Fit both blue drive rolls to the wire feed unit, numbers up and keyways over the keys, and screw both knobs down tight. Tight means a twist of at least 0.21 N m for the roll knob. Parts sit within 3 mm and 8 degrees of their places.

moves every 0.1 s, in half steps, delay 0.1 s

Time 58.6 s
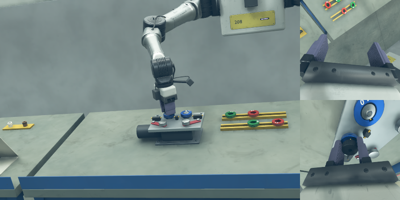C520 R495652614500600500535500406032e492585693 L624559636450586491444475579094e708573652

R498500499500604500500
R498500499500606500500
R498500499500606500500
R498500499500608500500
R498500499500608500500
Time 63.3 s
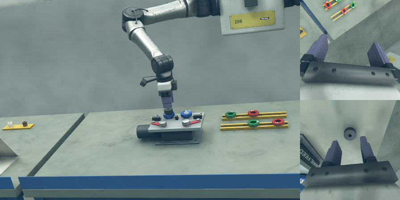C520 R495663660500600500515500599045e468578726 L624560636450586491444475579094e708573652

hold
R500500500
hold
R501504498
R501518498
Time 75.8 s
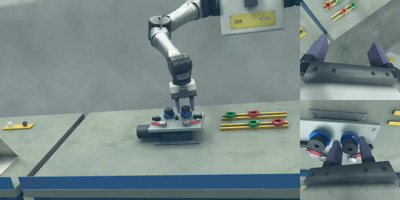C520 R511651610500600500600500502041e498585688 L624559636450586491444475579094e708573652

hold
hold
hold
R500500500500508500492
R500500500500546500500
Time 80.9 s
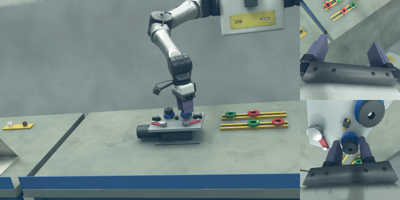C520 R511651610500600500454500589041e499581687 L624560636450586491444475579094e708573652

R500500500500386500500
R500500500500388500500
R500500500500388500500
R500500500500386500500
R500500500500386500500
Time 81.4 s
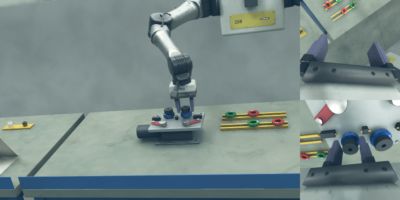C520 R512651610500600500401500516041e499582688 L624559636450586491444475579094e708573652

R500500500500386500500e500498500
R500502500500386500500
R500500500500386500500
R500500500500386500500
R500500500500386500500
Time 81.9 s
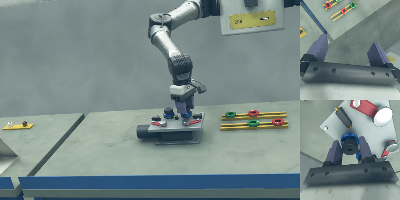C520 R511651610500600500444500417041e499583688 L624559636450586491444475579094e708573652

R500500500501386498500
R500500500500386500500
R500500500500386500500
R500500500500386500500
R500500500500388500500
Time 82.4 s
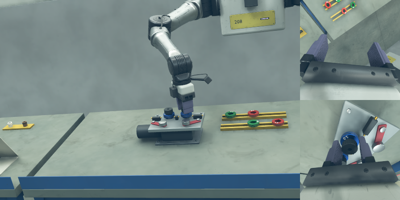C520 R511651610500600500544500410041e498585688 L624559636450586491444475579094e708573652

R500500500500388500500e500500500
R500500500500386500500
R500500500500394500500
R500500500500432500500
R500500500500474500500
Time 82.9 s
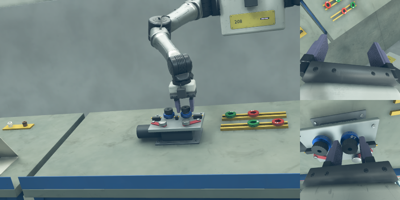C520 R511651610500600500599500490041e498585689 L624559636450586491444475579094e708573652

hold
R500500500500500500485
hold
hold
hold
hold
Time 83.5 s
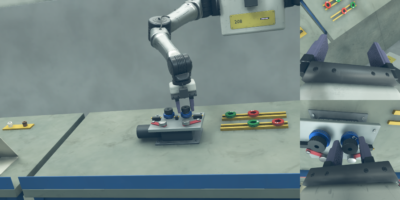C520 R511651610500600500600500501035e498586689 L624559636450586491444475579094e708573652

hold
R500500500500508500500
R500500500500546500492
R500500500500588500500
R500502500500610500500e502492497
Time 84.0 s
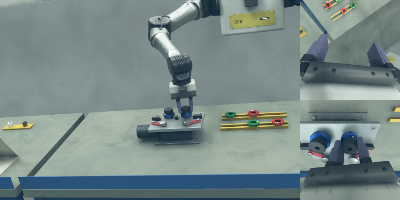C520 R511651610500600500599500488033e498586689 L624559636450586491444475579094e708573652

R500502500500614500500
R500500500500614500500
R500500500500614500500
R501500498500614500500
R501500498500614500500
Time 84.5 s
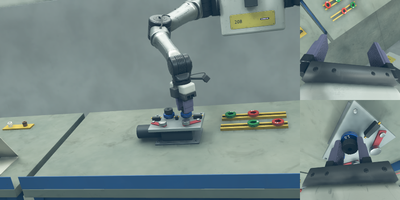C520 R511651610500600500541500409033e498584688 L624560636450586491444475579094e708573652

R501500498500614500500
R501500498500614500500
R501500498500614500500e503492499
R501500498500614500500
R501502498500614500500
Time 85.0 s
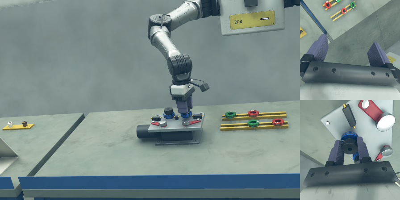C520 R511651610500600500451500413033e498583688 L624560636450586491444475579094e708573652

R499502497500614500500
R499502497500614500500
R499502497500614500500
R499500497500614500500e503490499
R499500497500612500500
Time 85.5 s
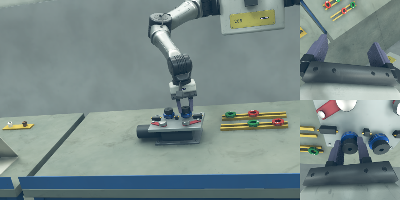C520 R511651611500600500400500508033e499583688 L624560636450586491444475579094e708573652

R499500497499614502500
R499500497499614502500
R499500497500614500500
R499500497500614500500
R499500497499614502500
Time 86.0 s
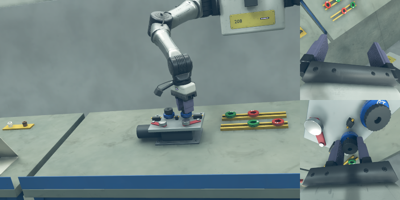C520 R512651610500600500456500590033e499581687 L624559636450586491444475579094e708573652

R498500499500614500500e503490495
R498500499500614500500
R498500499500614500500
R498500499500614500500
R498500499500606500510
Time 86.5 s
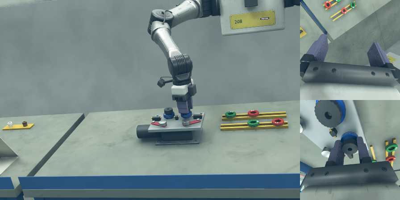C520 R512651610500600500555500583033e500579687 L624560636450586491444475579094e708573652

R498500499500568500508
R498500499500526500500
hold
hold
hold
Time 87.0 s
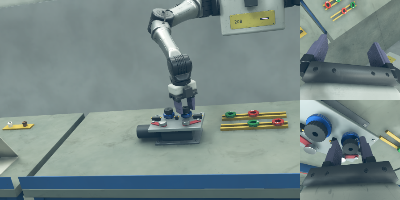C520 R511651610500600500589500545041e500578687 L624559636450586491444475579094e708573652

hold
hold
R500500500500454500500
R500500500500408500500
R500502500500388500500
R500502500499386502500
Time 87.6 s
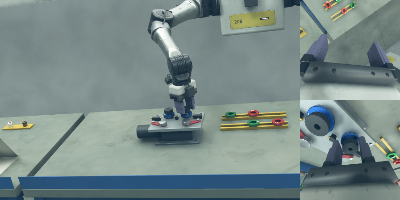C520 R511651610500600500570500572041e500579687 L624559636450586491444475579094e708573652

R502500501500386500500
R500500500500386500500e500498500
R500500500500388500500
R500498500500388500500
R500500500500386500500
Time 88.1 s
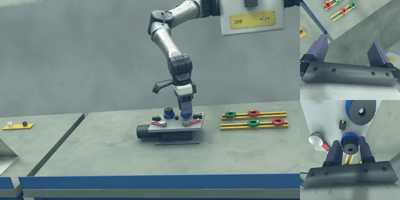C520 R511651610500600500474500597041e500580687 L624560636450586491444475579094e708573652

R500500500500386500500
R500500500500386500500
R500500500500386500500
R499502502500386500500
R500502500500386500500
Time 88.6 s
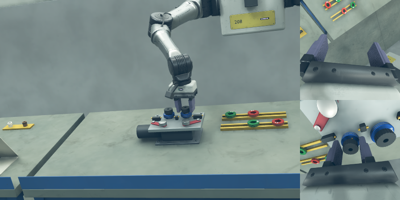C520 R512651610500600500407500536041e499582687 L624559636450586491444475579094e708573652

R500500500500388500500
R500498500500386500500
R498500499500386500500
R500502500500388500500
R500500500500386500500e499500502
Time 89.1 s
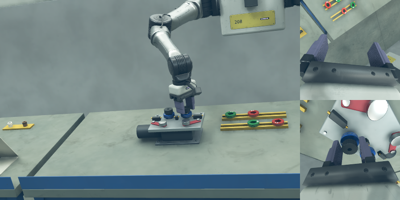C520 R511651610500600500428500430041e498584688 L624559636450586491444475579094e708573652

R500500500500386500500
R500500500500386500500
R500500500500386500500
R500500500500388500500
R500500500500388500500
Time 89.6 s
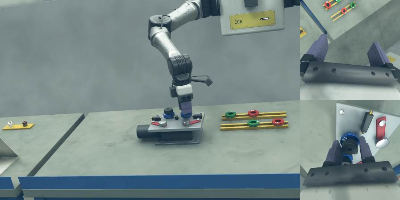C520 R511651610500600500524500403041e498585688 L624559636450586491444475579094e708573652

R500500500500386500500
R500500500502386501500e503496499
R500500500502386501500
R501500498500394500500
R500500500500432500500
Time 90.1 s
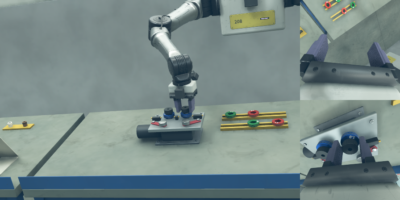C520 R511651610500600500596500471041e498585688 L624559636450586491444475579094e708573652

hold
R500500500
R500500500500500500486
hold
hold
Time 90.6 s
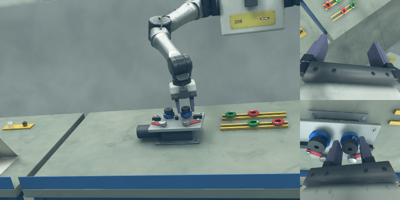C520 R511651610500600500600500501041e498585688 L624559636450586491444475579094e708573652

hold
hold
hold
R500500500500508500500
R500500500500546500492
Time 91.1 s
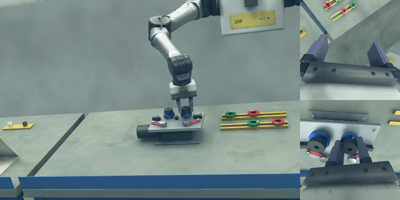C520 R511651610500600500600500500033e498585688 L624559636450586491444475579094e708573652

R500500500500588500500
R500500500500610500500
R500500500500614500500
R500500500500614500500
R500500500500614500500e502492497
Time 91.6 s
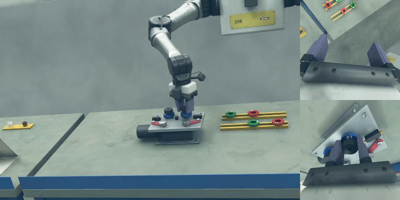C520 R511651610500600500567500426033e498585688 L624559636450586491444475579094e708573652

R501500498500614500500
R501500498500614500500
R501500498500612500500
R501500498500614500500
R501500498500614500500
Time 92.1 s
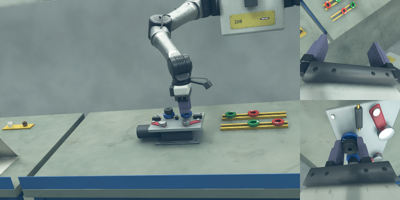C520 R511651610500600500470500405033e498584688 L624560636450586491444475579094e708573652

R501500498500614500500
R501500498500614500500e503492495
R499500497500614500500
R499500497500614500500
R499500497499614502500
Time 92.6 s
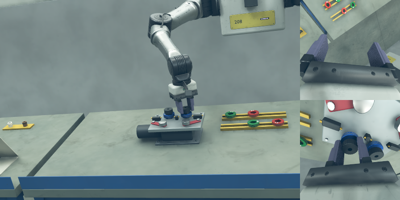C520 R511651611500600500403500478033e499583688 L624560636450586491444475579094e708573652

R499500497499614502500
R499500497499614502500
R499500497500614500500
R499500497500614500500e504490498
R499500497499614502500
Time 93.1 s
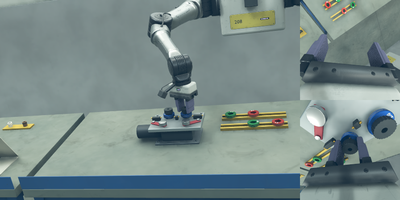C520 R512651610500600500431500573033e499582688 L624560636450586491444475579094e708573652

R499500497500614500500
R499500497500614500500
R498500499500614500500
R498500499500614500500
R498500499500614500500
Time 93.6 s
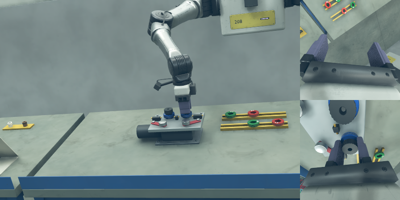C520 R512651610500600500528500596033e499580687 L624560636450586491444475579094e708573652

R498500499500614500500
R498500499500606500510e508488496 Le500498500
R498500499500566500508
R498500499500526500500
hold
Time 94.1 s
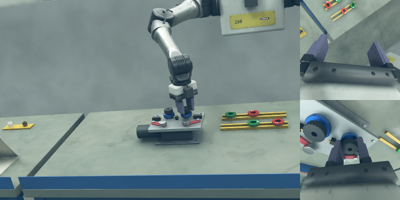C520 R511651610500600500589500546037e500578686 L624560636450586491444475579094e708573652

hold
hold
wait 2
R500500500500454500500
R500500500500410500500
R500500500500390500500
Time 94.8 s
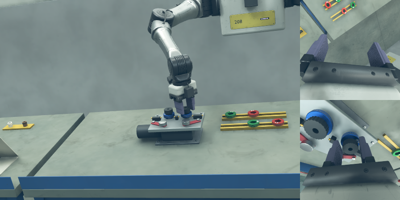C520 R511651610500600500577500563041e500578686 L624559636450586491444475579094e708573652

R500500500500390500500
R500500500500390500500
R502500501500388500500
R500500500500388500500
R500500500500388500500
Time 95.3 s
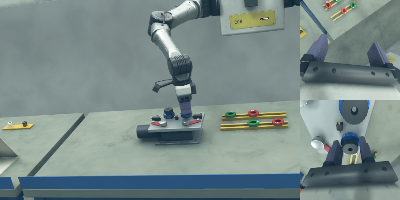C520 R511651610500600500487500599041e499580687 L624559636450586491444475579094e708573652

R500500500500388500500
R500500500500390500500
R500502500500390500500e501502498
R500500500500388500500
R500500500500388500500
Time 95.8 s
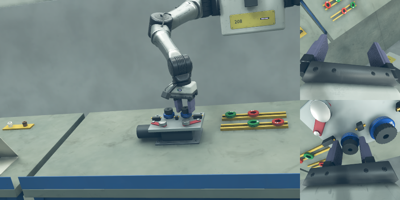C520 R511652610500600500414500551041e499582687 L624559636450586491444475579094e708573652

R500500500498390499500
R500500500498390499500
R500500500500390500500
R500502500500390500500
R500500500500388500500
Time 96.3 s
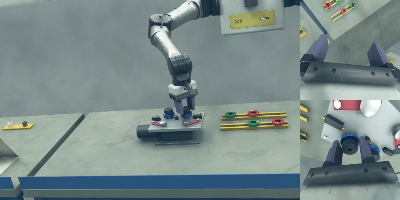C520 R511651610500600500417500445041e499583688 L624559636450586491444475579094e708572652

R500500500500388500500
R500500500500388500500
R500500500500390500500e500498500
R500500500500390500500
R501498498500388500500
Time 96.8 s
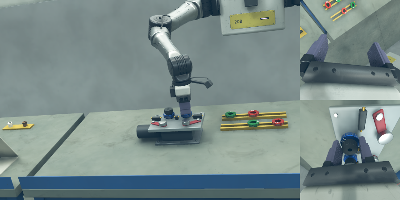C520 R511652610500600500493500400041e498585688 L624560636450586491444475579094e708573652

R500500500500388500500
R500500500500390500500
R500500500500390500500
R500500500500388500500
R500500500500396500500
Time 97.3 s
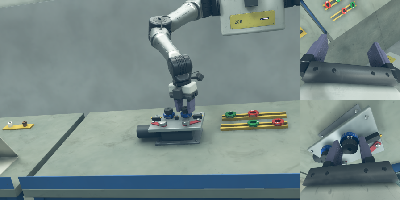C520 R511651610500600500586500450041e498586688 L624559636450586491444475579094e708573652

R500500500500434500500
hold
R500502500500496500500
R500502500500500500483
R500500500
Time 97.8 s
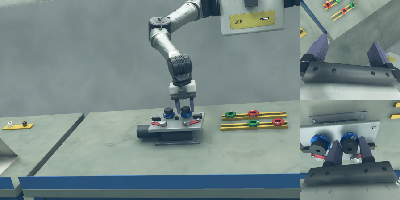C520 R511652610500600500599500488041e498586688 L624559636450586491444475579094e708573652

hold
hold
hold
hold
R500500500500508500500
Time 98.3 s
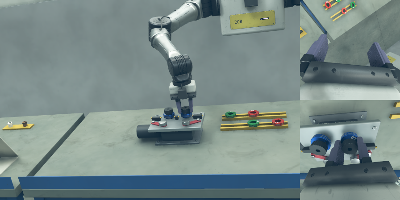C520 R511651610500600500599500487033e498586688 L624559636450586491444475579094e708573652

R500500500500544500500
R500500500500586500500e501492498
R500500500500606500500
R500500500500610500500
R500500500500610500500
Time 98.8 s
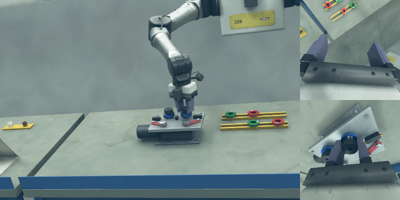C520 R511652610500600500574500432033e498585688 L624559636450586491444475579094e708573652

R500500500500610500500
R501500498500610500500
R501500498500610500500
R501500498500610500500e503490499
R501500498500610500500 Le498504499
